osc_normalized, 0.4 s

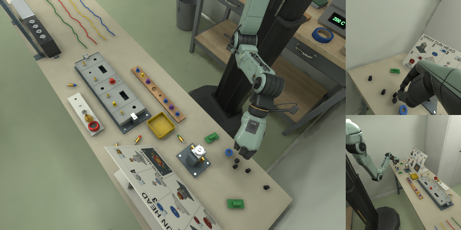R 371 501 117, -6 21 -98, 84 53 6, 0, tips 19 44 148, 21 70 150, 8 53 77, -13 50 68. Camera 744 554 799, -24 -41 -88, -90 44 4

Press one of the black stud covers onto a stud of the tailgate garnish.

[0.034, -0.725, 0.000, 0.000, 0.000, 0.000, 1.00, 0.000, 0.000, 0.000, 0.000, 0.000, 0.000, 0.000, 0.000, 0.000, 0.000, 0.000, 0.000]
